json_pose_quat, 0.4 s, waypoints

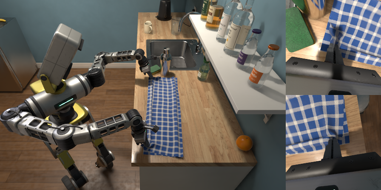R 490 195 938, 21 19 -96, 66 -75 0, 2. L 124 626 939, 30 30 -91, 71 -70 0, 2. Camera 859 -202 1775, -52 52 -68, 71 71 0
{"right": {"position": [0.490, 0.195, 0.938], "rotation": [0.052, -0.926, -0.349, -0.134], "gripper": 0.002}, "left": {"position": [0.124, 0.626, 0.939], "rotation": [0.083, -0.900, -0.377, -0.200], "gripper": 0.002}}

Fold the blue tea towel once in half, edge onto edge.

{"right": {"position": [0.495, 0.198, 0.928], "rotation": [0.050, -0.927, -0.347, -0.136], "gripper": 0.001}, "left": {"position": [0.125, 0.628, 0.931], "rotation": [0.085, -0.899, -0.381, -0.199], "gripper": 0.001}}
